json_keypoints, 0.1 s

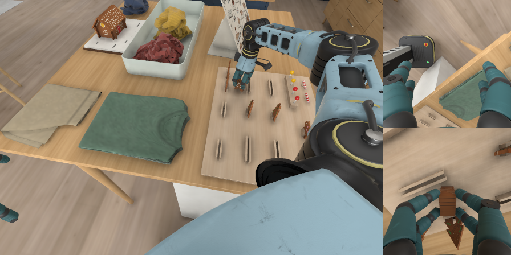R 477 -570 56, 0 0 -100, -37 93 0, 22, tips 19 -18 131, 19 20 131, -19 20 131, -19 -19 131. L 399 200 242, 0 0 -100, 100 1 0, 112, tips 19 66 131, 19 -66 131, -19 -66 131, -19 66 131. Base. Head -36 55. Camera 112 -43 579, 46 -33 -82, -58 -81 0
{"right": {"points": [477.2, -569.6, 175.9, 484.8, -589.2, 55.9, 469.3, -550.1, 55.9], "thumb": [18.7, -18.5, 130.8], "index": [18.6, 19.8, 131.3], "middle": [-18.6, 19.9, 130.8], "ring": [-18.6, -18.7, 131.0]}, "left": {"points": [398.8, 200.7, 361.7, 465.1, 200.8, 241.9, 333.4, 200.0, 241.4], "thumb": [18.6, 66.1, 131.0], "index": [18.6, -65.9, 131.1], "middle": [-18.6, -66.3, 130.7], "ring": [-18.6, 65.9, 130.9]}, "base": [0.0, 0.0, 0.000], "head": [-0.621, 0.961]}

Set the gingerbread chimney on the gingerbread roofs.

{"right": {"points": [474.5, -567.3, 213.7, 479.4, -578.9, 93.7, 469.8, -554.8, 93.8], "thumb": [18.7, -5.9, 126.1], "index": [18.6, -0.9, 123.4], "middle": [-18.6, 0.5, 123.8], "ring": [-18.6, 0.7, 123.4]}, "left": {"points": [398.5, 200.9, 361.8, 464.9, 200.9, 242.1, 333.2, 200.1, 241.5], "thumb": [18.6, 65.5, 131.2], "index": [18.6, -65.6, 130.8], "middle": [-18.6, -66.2, 130.8], "ring": [-18.6, 66.3, 130.8]}, "base": [0.0, -0.1, 0.000]}
